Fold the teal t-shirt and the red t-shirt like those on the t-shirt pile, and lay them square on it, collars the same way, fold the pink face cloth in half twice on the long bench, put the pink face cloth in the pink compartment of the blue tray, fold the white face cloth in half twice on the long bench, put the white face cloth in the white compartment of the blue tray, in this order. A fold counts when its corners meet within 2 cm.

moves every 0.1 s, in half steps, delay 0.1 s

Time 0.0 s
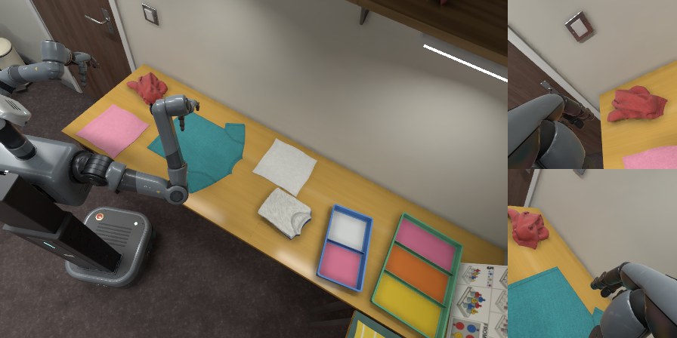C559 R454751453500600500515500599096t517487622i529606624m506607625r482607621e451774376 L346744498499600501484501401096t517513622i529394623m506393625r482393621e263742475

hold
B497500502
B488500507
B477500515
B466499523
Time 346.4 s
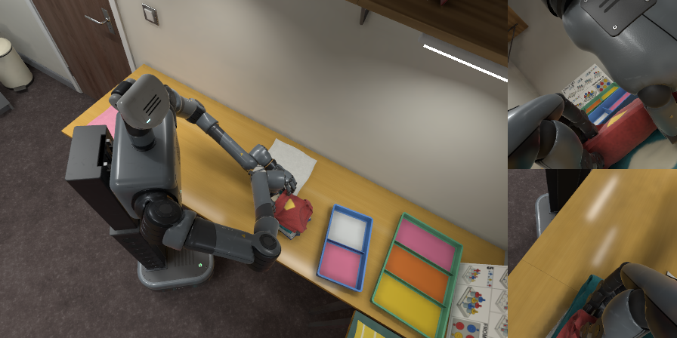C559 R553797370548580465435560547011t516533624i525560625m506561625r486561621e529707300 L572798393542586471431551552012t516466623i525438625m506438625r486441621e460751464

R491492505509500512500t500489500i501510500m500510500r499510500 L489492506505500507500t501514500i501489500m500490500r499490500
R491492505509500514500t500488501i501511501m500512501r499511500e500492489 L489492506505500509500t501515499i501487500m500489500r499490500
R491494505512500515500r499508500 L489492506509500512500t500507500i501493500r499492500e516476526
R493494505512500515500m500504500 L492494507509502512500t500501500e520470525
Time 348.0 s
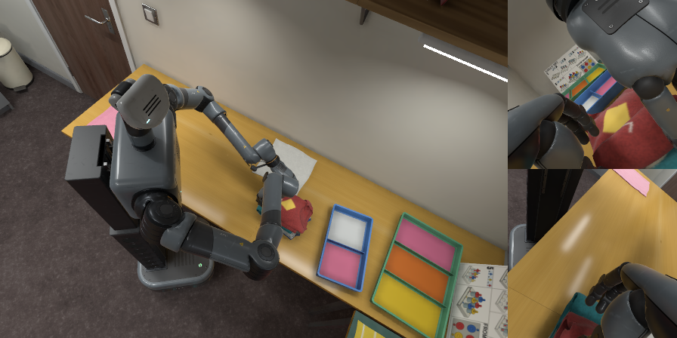C559 R549794373523596484422528556040t517519624i526575625m506575625r485575621e527708294 L568794395521597486422525558040t517482624i526425625m506425625r485425621e470739472

R505488496520500525500t500498500i500502500m500502500r500502500 L504486494517500524500t500503500i500498500m500498500r500497500
R503490497520500525500t500496500i500504500m500503500r500504500 L502486493516500522500t500503500i500497500m500497500r500497500
R505490496517500524500t500498500i500502500m500501500r500502500 L499486492516500522500i500498500m500498500
R506492498515500524500t500494500i501506500m500505500r500506500 L502488493514500520500t500505500i500495500m500495500r500495500
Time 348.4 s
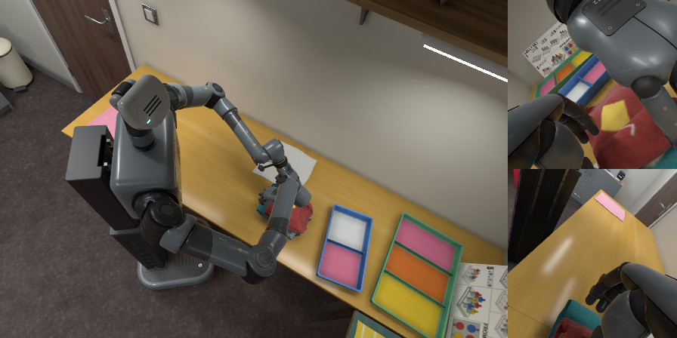C559 R550791372504600498419504559044t517517624i526577625m506578625r485577621e526711292 L569792395503600499420503560045t517484624i526423625m506422625r485422621e482731470

R506492498515500522500t500498500i500502500m500502500r500502500 L502490495513500519500t500502500i500498500m500498500r500498500
R504494499514500520500t500493500i501506500m500507500r499506500 L502492493513500517500t500507500i501494500m500494500r499494500
R504496499513500517500t500498500i500501500m500502500r500501500 L501494496512500515500t500502500i500498500m500498500r500498500
R502498499509500514500t500494500i501506500m500506500r499506500 L499494496508500510500t500506500i501494500m500494500r499494500
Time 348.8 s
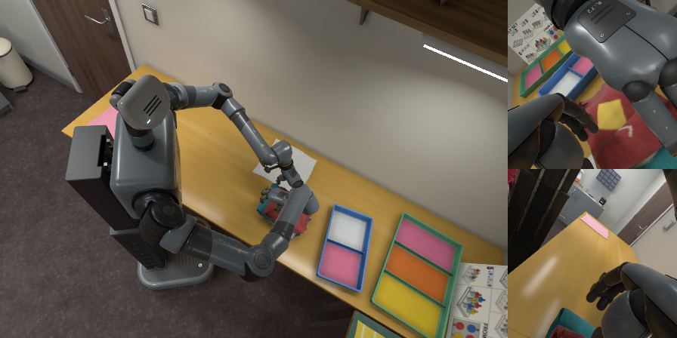C559 R551789372488599510420484558053t517512624i527581625m506582625r484582621e525715294 L568790394489599509421486559053t517488624i527419625m506418625r484418621e489727466

R501498497508500510500t500498500i500502500m500502500r500502500 L499496496505500507500t500502500i500498500m500498500r500498500
R502502499t500496500i500504500m500504500r500504500 L499502496504500505500t500504500i500496500m500496500r500496500
R499510498501500504500 L499510498
R499518498r500502500 L500518500
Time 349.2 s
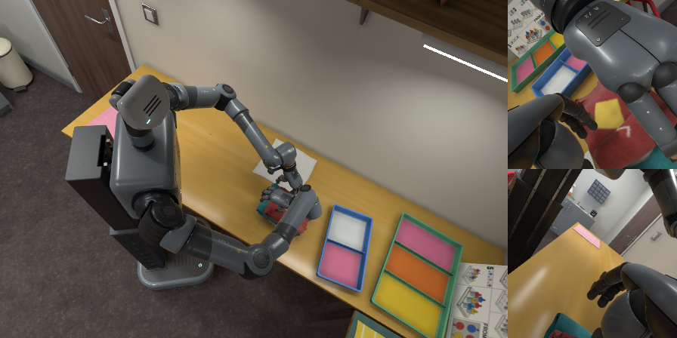C559 R551789372480597516422475557062t516508624i527586625m506586625r484586621e524718295 L568789393483598514422478559062t517492624i527414625m506414625r484414621e493725463

R499522498 L498522501
R498524501 L497522499t500501500
R497522503 L496520499
R497518503e500502506 L496516501
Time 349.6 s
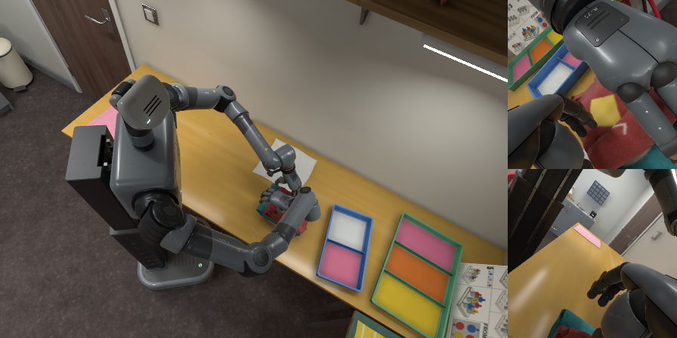C559 R551794372479597516422474557065t516506624i527587625m506588625r484588621e524720297 L568794393483598514422478559065t517494624i527412625m506412625r484412621e492727462

R495514504 L497514503
R494508507 L495510504
R492506507 L491506505
R490502508 L488502509
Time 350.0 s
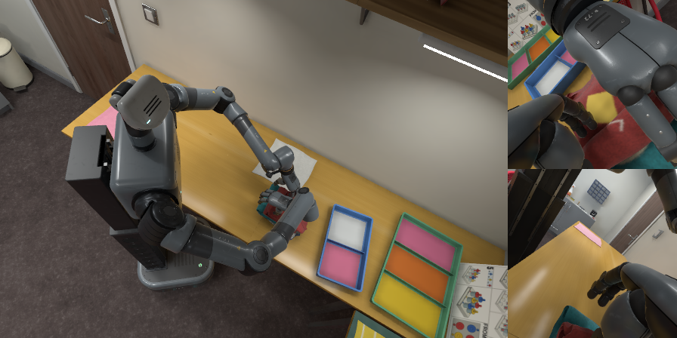C559 R550797373479597516422474557065t516506624i527587625m506588625r484588621e524721298 L567797394483598514422478559066t517495624i527412625m506412625r484412621e491729462

R488500509 L486500509
R488498509 L486496509
R486496509 L484496510
R488494509 L486494509
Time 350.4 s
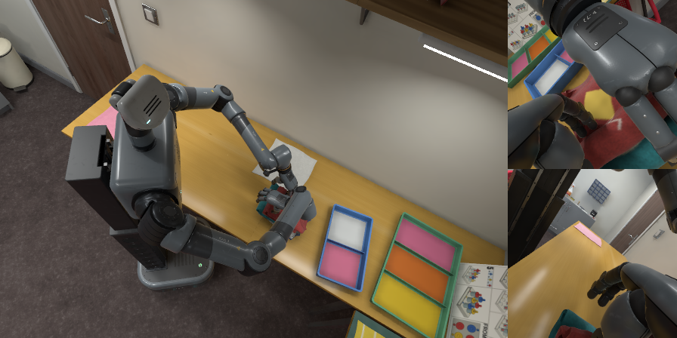C559 R548797375479597516422474557065t516506624i527587625m506588625r484588621e524721298 L564797395483598514422478559066t517495624i527412625m506412625r484412621e489729465

R488492507 L488492509
R488490507 L490488508
R488488507 L488488509
R490486508 L489488510
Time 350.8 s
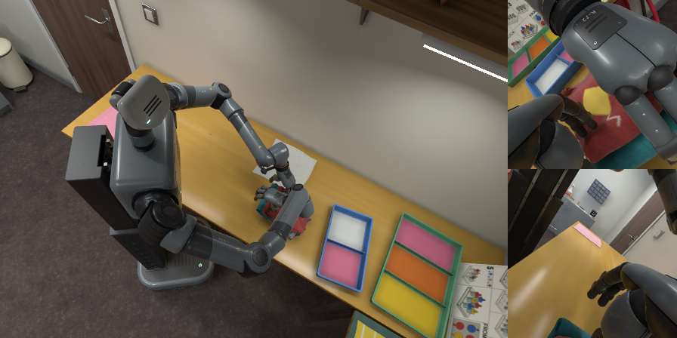C559 R545795376479597515422474557065t516506624i527587625m506588625r484588621e524721297 L561795397483598514422478559066t517495624i527412625m506412625r484412621e487728467

R490488508 L488490509
R488492509 L485494512
R484494510 L481496511
R483498513 L480498514
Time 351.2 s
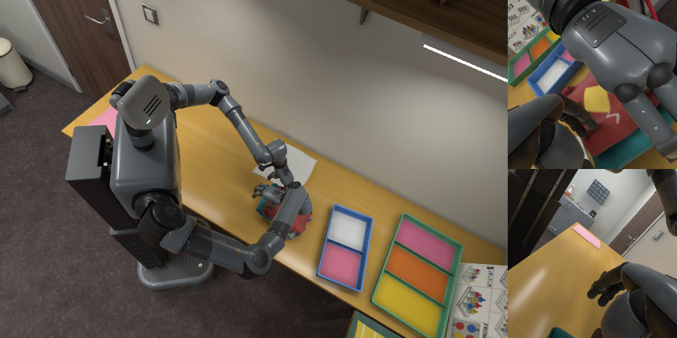C559 R543793378479597515422474557065t516506624i527587625m506588625r484588621e524720296 L559793399483598514422478559066t517495624i527412625m506412625r484412621e485727470

R481500513 L478498515
R480500514 L478502515
R480500514e500498500 L478504515
R481504513e501496502 L480504514
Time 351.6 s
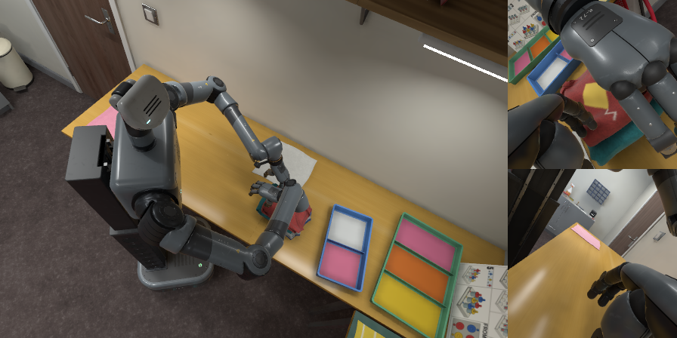C559 R539793381479597515422474557065t516506624i527587625m506588625r484588621e523721295 L554793403483598514422478559066t517495624i527412625m506412625r484412621e481726474

R483508511 L481506513
R484508510 L483508511
R486504509 L484504510
R488494509 L486494509
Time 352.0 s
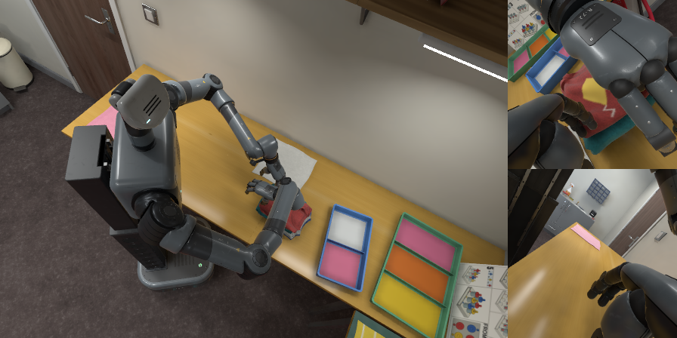C559 R535794383479597515422474557065t516506624i527587625m506588625r484588621e523721296 L550794405483598514422478559066t517495624i527412625m506412625r484412621e477726477

R489484506 L489482510
R492474507 L491474510
R494468507 L493468505
R497464503 L497464503
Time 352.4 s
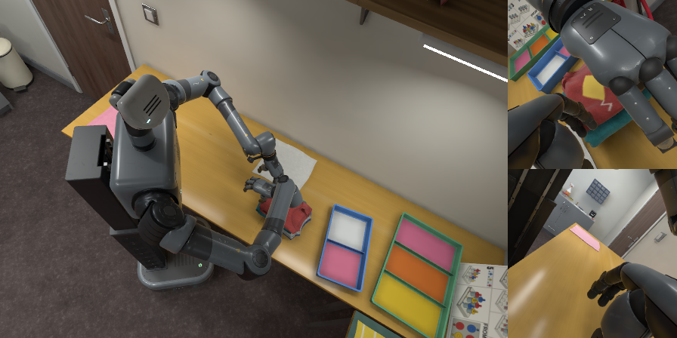C559 R533791385479597516422474557065t516506624i527587625m506588625r484588621e524720295 L548791407483598514422478559066t517495624i527412625m506412625r484412621e475724479

R500464500 L497464503
R497462499 L499464503
R496462499e504478488 L498466501
R497470499 L499472498
